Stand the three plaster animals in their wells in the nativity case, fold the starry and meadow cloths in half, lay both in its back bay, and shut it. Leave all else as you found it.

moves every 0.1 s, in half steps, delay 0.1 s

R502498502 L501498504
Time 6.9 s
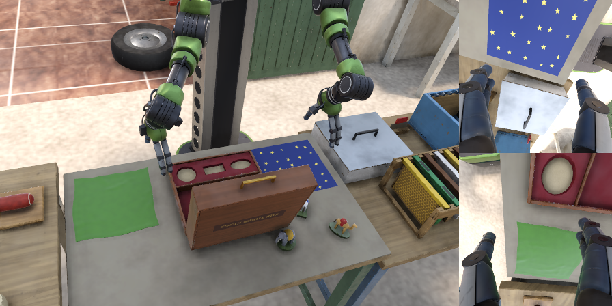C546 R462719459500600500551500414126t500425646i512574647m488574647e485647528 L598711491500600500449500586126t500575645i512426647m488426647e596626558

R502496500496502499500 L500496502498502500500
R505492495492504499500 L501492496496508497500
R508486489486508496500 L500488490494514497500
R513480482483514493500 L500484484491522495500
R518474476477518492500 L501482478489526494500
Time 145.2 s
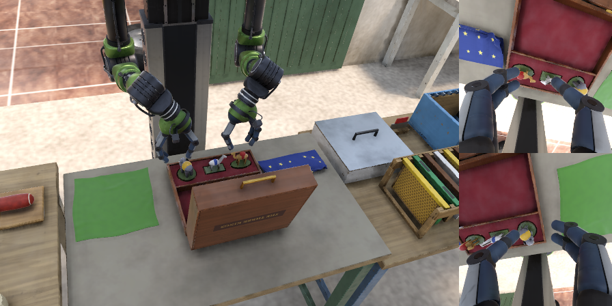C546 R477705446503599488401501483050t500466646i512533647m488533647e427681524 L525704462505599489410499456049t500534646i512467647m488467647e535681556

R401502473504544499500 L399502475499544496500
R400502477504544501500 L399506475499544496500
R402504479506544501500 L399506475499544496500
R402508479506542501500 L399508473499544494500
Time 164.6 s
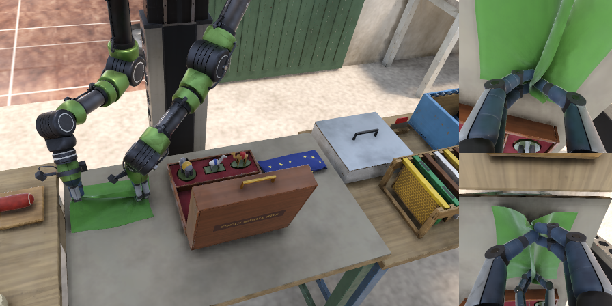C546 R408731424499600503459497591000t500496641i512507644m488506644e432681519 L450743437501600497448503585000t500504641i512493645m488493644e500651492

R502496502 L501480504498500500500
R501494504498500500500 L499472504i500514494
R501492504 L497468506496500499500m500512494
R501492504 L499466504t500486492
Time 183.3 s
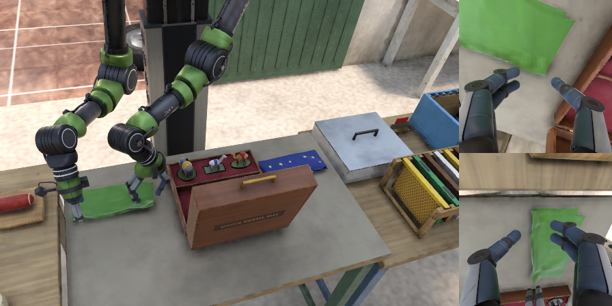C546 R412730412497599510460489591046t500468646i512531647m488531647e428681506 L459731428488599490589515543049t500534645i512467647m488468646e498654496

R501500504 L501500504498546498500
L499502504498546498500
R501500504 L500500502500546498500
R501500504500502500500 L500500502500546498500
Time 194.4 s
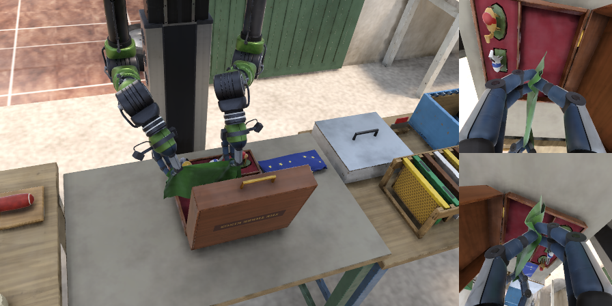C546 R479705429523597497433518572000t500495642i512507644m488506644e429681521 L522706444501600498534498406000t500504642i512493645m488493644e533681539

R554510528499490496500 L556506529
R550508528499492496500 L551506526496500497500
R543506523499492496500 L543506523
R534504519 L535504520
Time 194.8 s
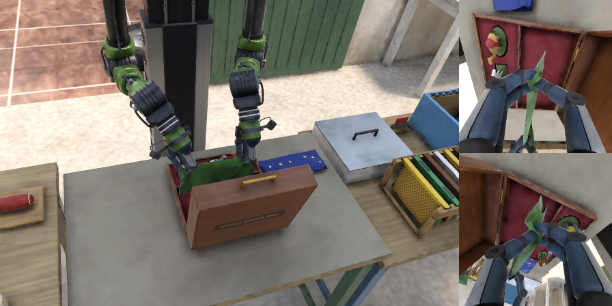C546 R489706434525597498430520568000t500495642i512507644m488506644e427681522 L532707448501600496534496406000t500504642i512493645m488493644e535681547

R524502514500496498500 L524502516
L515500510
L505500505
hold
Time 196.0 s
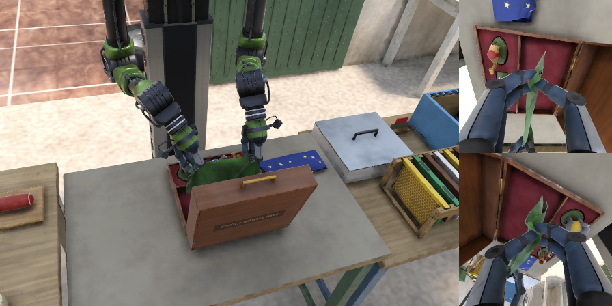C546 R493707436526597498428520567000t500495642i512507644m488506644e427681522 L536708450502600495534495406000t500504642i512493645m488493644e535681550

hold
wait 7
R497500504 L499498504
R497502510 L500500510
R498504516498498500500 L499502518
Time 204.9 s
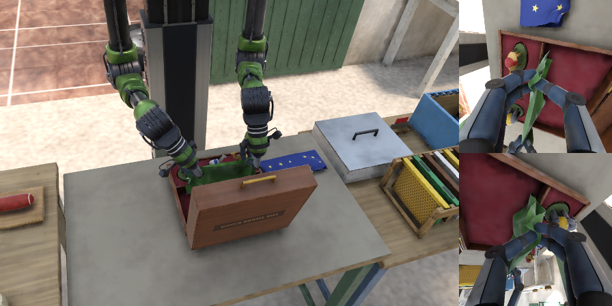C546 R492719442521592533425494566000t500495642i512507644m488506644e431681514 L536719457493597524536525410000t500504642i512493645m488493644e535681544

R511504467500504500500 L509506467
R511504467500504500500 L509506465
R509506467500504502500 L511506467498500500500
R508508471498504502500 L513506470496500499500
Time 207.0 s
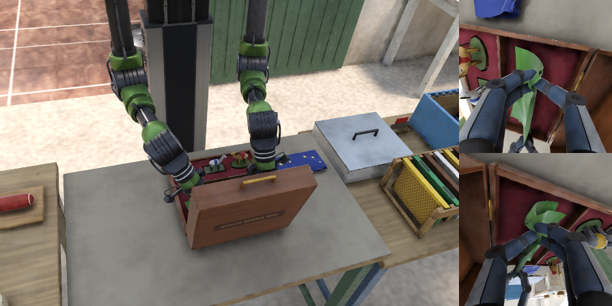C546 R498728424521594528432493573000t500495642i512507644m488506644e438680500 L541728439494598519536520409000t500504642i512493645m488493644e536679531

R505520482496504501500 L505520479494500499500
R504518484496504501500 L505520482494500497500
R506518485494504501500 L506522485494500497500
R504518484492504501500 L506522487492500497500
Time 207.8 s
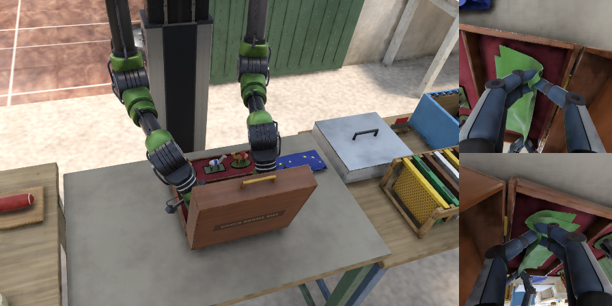C546 R500735418521595521436498577000t500495642i512507644m488506644e439679498 L543736432496599512536513408000t500504642i512493645m488493644e536679528

R503510496496502501500 L503512496
R500506498
hold
hold
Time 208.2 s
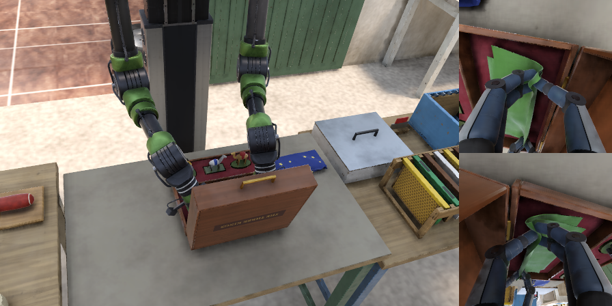C546 R500737417521596519437499577000t500495642i512507644m488506644e439679498 L544738431497599510536511407000t500504642i512493645m488493644e536679528

hold
R500498500498500500500t500511494i500491496m500490496 L500498500t500490495i500510496m500510496
R500496498t500510496i500492497m500491497 L502496498498500500500t500491496i500509496m500509496
R500494498494498501500t500505498i500496498m500495498 L503494496496500499500t500495498i500505498m500506498
R503492496494496501500t500496502i500503501m500503501 L505494497t500505501i500497500m500498500
R504488499492496501500t500486503i500511502m500512502 L502492498496500499500t500515504i500488502m500489502
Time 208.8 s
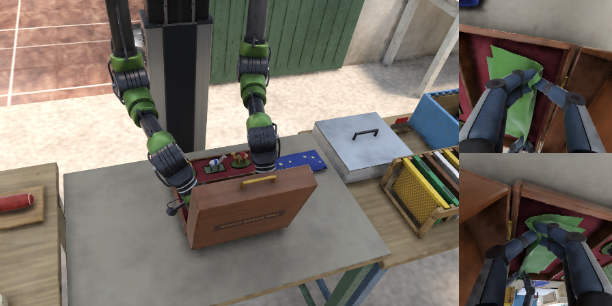C546 R500737416521596517436500577000t500495642i512507645m488506645e439679498 L544737431497600509536510407000t500505642i512493645m488492645e536679529

R504486499492496501500t500489503i500508502m500509502 L500488500494500499500t500512504i500491502m500492502
R504482501490496502500t500484502i500514501m500515501 L500484500494500497500t500517503i500485502m500485502
R504480503490494502500t500489501 L500482500494500497500t500510501
R503476505490492502500t500492500i500508500 L502478500494500497500t500507500i500493500m500493500
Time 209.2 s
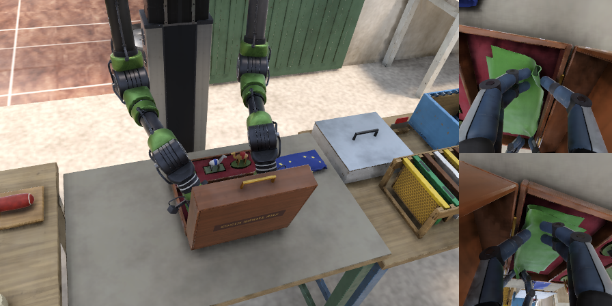C546 R501735415519597513434503575017t500483645i512516646m488517647e439679499 L545736430498600507536507407017t500518646i512483647m488483647e536679530

R503472507489490504500 L500472502492500499500
R503470509491488505500m500501500 L497468506492500499500
R504468513491488505500 L497466510492500497500
R501470518493488505500 L496466516
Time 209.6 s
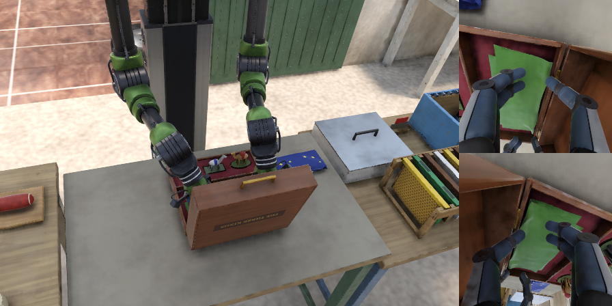C546 R501731416517598507430506571032t500475645i512524646m488524647e439680501 L545732430499600503536503407031t500525646i512476647m488476647e536679532

R499472522493488507500 L495468519
R494476525495488507500 L492470523
R494480525497490506500 L490474525
R494484523497492506500 L490480525
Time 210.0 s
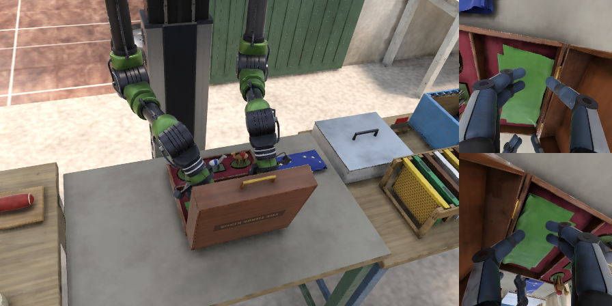C546 R501726419512599504425507566032t500475645i512524646m488524647e438680503 L544726433500600500536500407031t500525646i512476647m488476647e535680535

R495488519 L493484521
R496492514 L496490516
hold
hold
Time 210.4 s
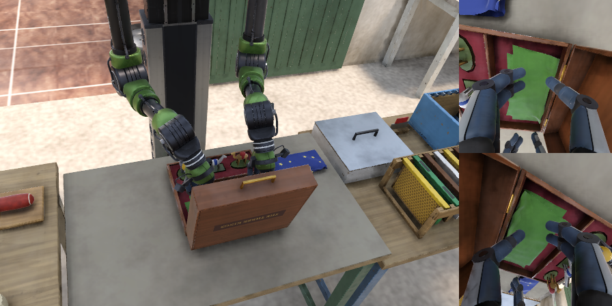C546 R500724422510599503423506563032t500475645i512524646m488524647e437680505 L543723437500600500536500407031t500525646i512476647m488476647e535680538

hold
R503508509500500502500 L495508503
R506516515497500504500 L491518507498502500500
R510528526497502508500 L482532513
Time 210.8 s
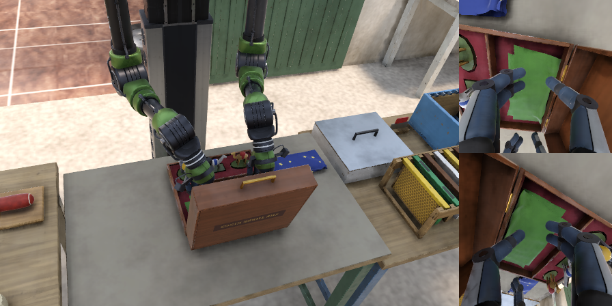C546 R501724423509600503423505563032t500475645i512524646m488524647e437680505 L542724437500600501536500407031t500525646i512476647m488476647e535680538

R511536532495502509500 L477540517498504500500
R511538532495504509500 L477544517498504500500
R510538528494504511500 L481546515498504500500
R505536519 L488540510498504500500
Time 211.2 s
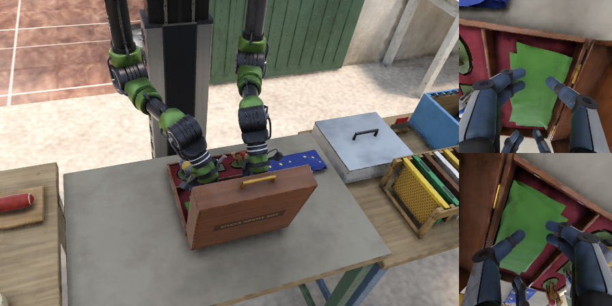C546 R502730428504600501423503564032t500475645i512524646m488524647e436681508 L539731439501600500534500406031t500525646i512476647m488476647e535681542

R502534510497502506500 L495534505
R499530504 L498528502
R500526502 L498526502
R498520502 L498520502
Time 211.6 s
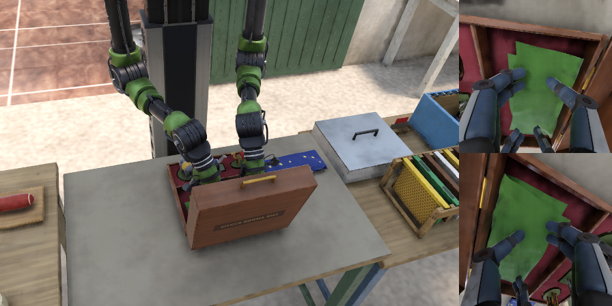C546 R503736429500600499424501565032t500475645i512524646m488524647e436681509 L538737440501600499533499406031t500525646i512476647m488476647e535681543

R498516502 L500516502
R500512502 L500510502
R500508502 L500506502
hold
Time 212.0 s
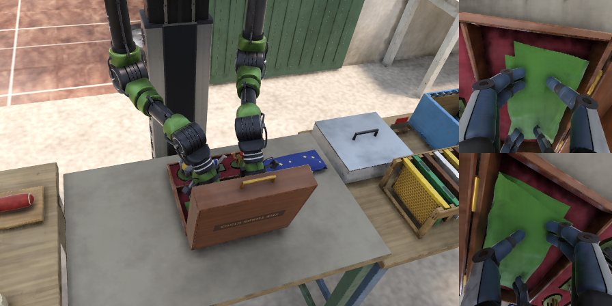C546 R503740429500600499424501565032t500475645i512524646m488524647e435681509 L538740440501600499533499406031t500525646i512476647m488476647e535681543

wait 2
R500502502 L500502500m500499500
R500504502 L500504500
R498504500 L502504500498498500500
R498504498500496500500 L500506500498496500500
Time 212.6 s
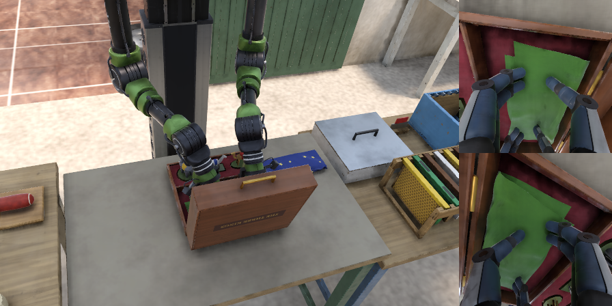C546 R503740429501600499424501565032t500475645i512524646m488524646e435681509 L538740440501600499533499406032t500525646i512476647m488476647e535681543

R498504498500494500500 L500506502500494500500
R499504496500492500500 L496506501500494500500
R497504493500494500500 L496506501500494500500
R495504491498494500500 L494504501500492500500
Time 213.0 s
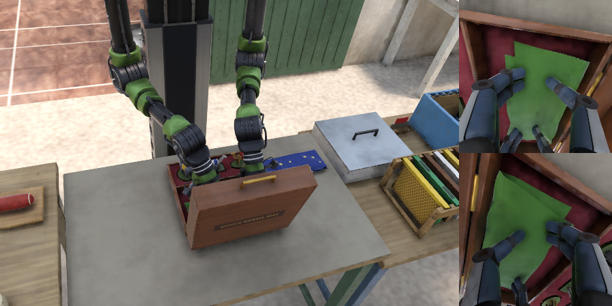C546 R503740429501600499422501563032t500475645i512524646m488524646e436681509 L538740440501600499535499407031t500525646i512476646m488476646e535681543

R495504493m500501501 Li500499501
Ri500500501
R498504500500498500500
Li500498501
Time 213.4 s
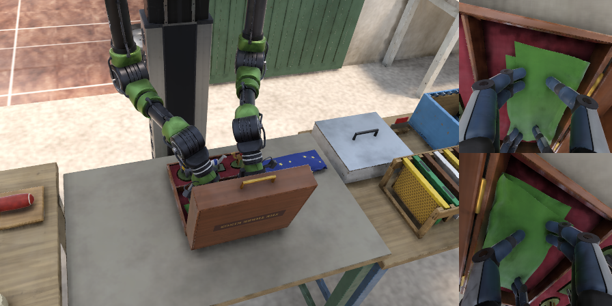C546 R502740428501600499421501561032t500475645i512524646m488523646e436681508 L537740440501600499539499408031t500525646i512477646m488476646e535681542

Lm500499501
Li500497501
R497504504 L497504504498502500500
R497506508500502500500m500502501 L497504506
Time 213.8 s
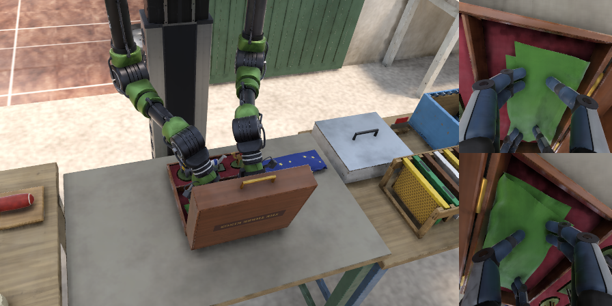C546 R502740428501600499421501561032t500475645i512524647m488523646e436681508 L537740440501600499539499408031t500525646i512477646m488477646e535681542

R496504512500504500500 L499504508500504500500i500497501
R498504516500506500500i500501500 L499504510500504500500m500498501
R498504516500506500500 L500502510500506500500i500496501
R499502518498506500500 L500502512m500497501
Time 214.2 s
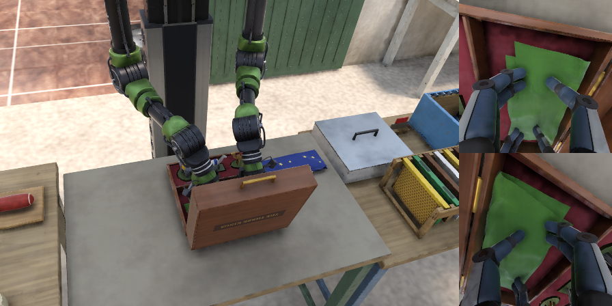C546 R502740429500600499422501563031t500475645i512523647m488523646e436681509 L537740440501600499536499407030t500525646i512477646m488477646e535681543

R497502518 L500502510500506500500
R498504516500504500500i500502500m500503501 L500502510m500497501
R498504512500504500500 L501502508500504500500
Rm500504502
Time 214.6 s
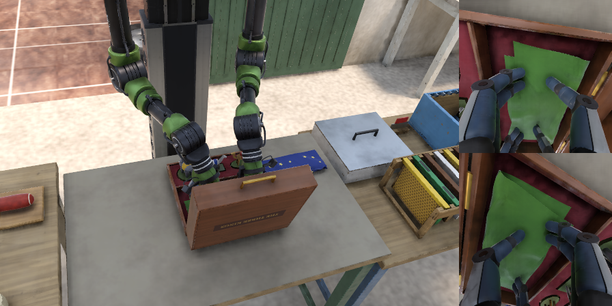C546 R502740431500600499424501565032t500475645i512524646m488523646e435681511 L537740442501600499534499406032t500525646i512476647m488476647e535681545

Ri500502501
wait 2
Ri500500501m500504501
R497502504m500505501
R497498504i500501500 L499498504i500499500m500497500
R497492504500498500500i500500499 L499492504
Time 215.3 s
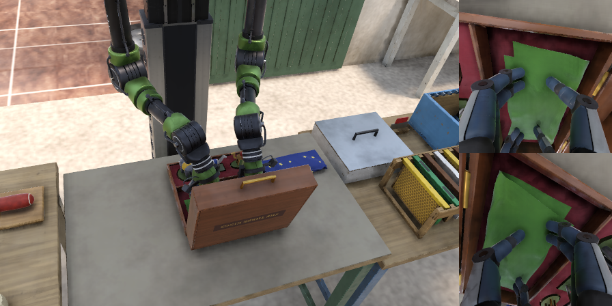C546 R502740431500600499424501565032t500475645i512524647m488524647e434681511 L537740442501600499533499406032t500525646i512475647m488476647e535681545

R499482504 L499482504
R500472502500496500500m500501500 L500470502i500501500m500499500
R501460504500496500500m500498499 L502460500m500502500
R499450504500494500500m500497499 L504454503
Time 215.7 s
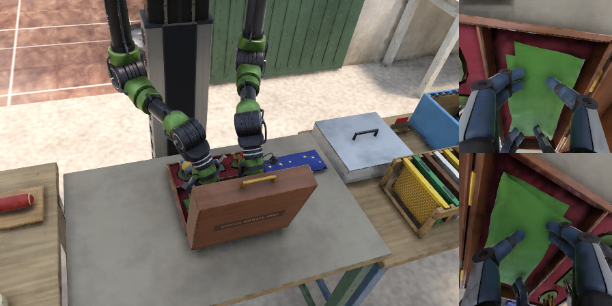C546 R502737432500600499423501564034t500475645i512524646m488527648e434681511 L537737442501600499533499406033t500525646i512475647m488474647e535681546

R501444504500490500500m500497499 L508448503i500501500
R501440504500486500500 L511444508
R503442505500484500500 L515444510
R503446505500484500500 L519446511
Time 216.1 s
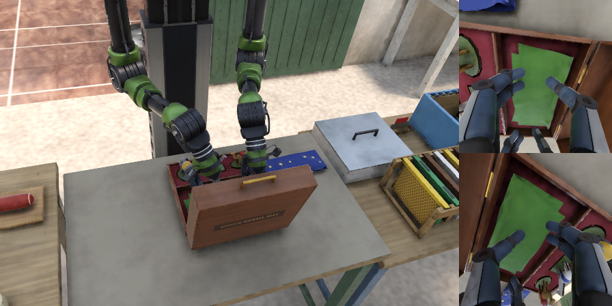C546 R502729432500600499420501560033t500475645i512524646m488525647e434681511 L538729443501600499533498406032t500525646i512476647m488476647e535681546

R503454505500488500500 L517454511
R502464502500492500500 L513466510
R502480500500494500500 L505480507
R500490500
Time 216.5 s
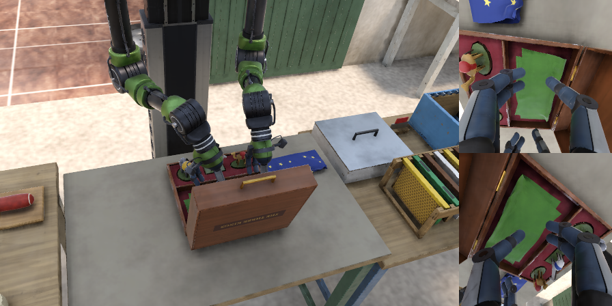C546 R503720433500600499415501553033t500475645i512524646m488524646e435681510 L541721444501600499533499406032t500525646i512476647m488476647e535681547

hold
hold
hold
R505498505498492500500t500499500i500501500m500501500 L511496506500496500500t500501500i500499500m500499500
R511494510496482499500t500497500i500503500m500503500 L525494512500492500500t500504500i500497500m500497500
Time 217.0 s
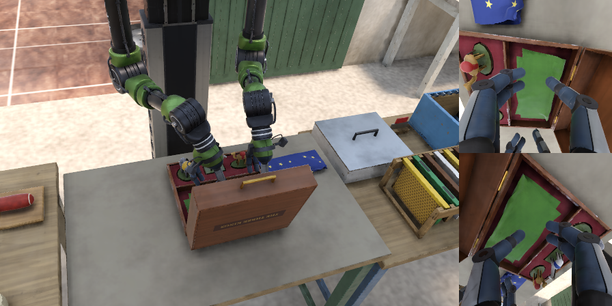C546 R503719432501600499415501552033t500475645i512524646m488524646e436681509 L541720444501600499533499406032t500525646i512476647m488476647e535681546

R520490515494466497500 L541490520500486500500
R525488520492454497500t500496500i500504500m500504500 L553488526500482500500i500497500m500497500
R531486521489444494500t500496500i500504500m500504500 L564488530500478500500t500504500i500496500m500496500
R537484520489438494500t500496500i500504500m500504500 L572492529502476500500i500496500
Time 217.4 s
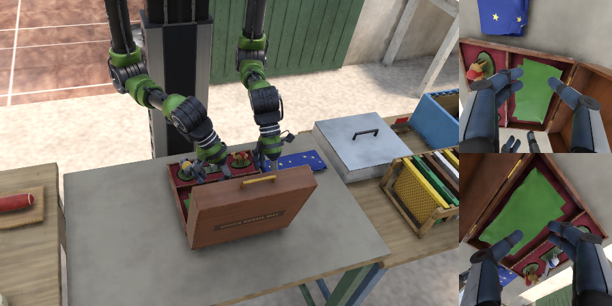C546 R506718435502600495406504533040t500471645i512528646m488528647e436681509 L549718448501600499541499409039t500529646i512473647m488473647e535681548

R542486518487434494500t500495500i500505500m500505500 L576496532502474500500t500505500i500494500m500494500
R546488519487434494500 L576496532502474500500t500503500i500497500m500497500
R546494519484434498500t500497500i500503500m500503500 L572496531502474500500t500503500i500496500m500496500
R546496517480436501500 L570494531500476500500t500502500i500498500
